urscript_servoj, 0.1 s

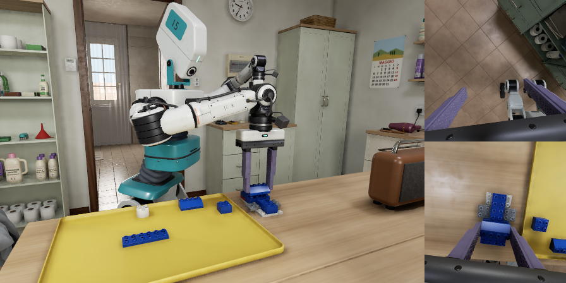R joints 85 58 -71 96 89 -105 90, 474 -333 54, 0 0 -100, -79 -61 0, 62. L joints 132 61 -97 106 -61 111 -121, 368 301 218, 0 -1 -100, 15 -99 1, 128. Torso joints 281. Base. Camera 570 -1047 315, -31 93 -18, 95 31 1
servoj([1.4863, 1.0059, -1.2431, 1.6673, 1.5504, -1.8326, 1.5693]) # right
rq_move(131) # right
servoj([2.2993, 1.0596, -1.6961, 1.8578, -1.0631, 1.9454, -2.1131]) # left
rq_move(0) # left
set_torso([0.281])
set_base([0.000, 0.000, 0.0000])

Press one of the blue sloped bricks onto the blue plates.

servoj([1.4844, 1.0036, -1.2438, 1.6668, 1.5490, -1.8306, 1.5704]) # right
rq_move(150) # right
set_base([0.000, 0.000, 0.0002])
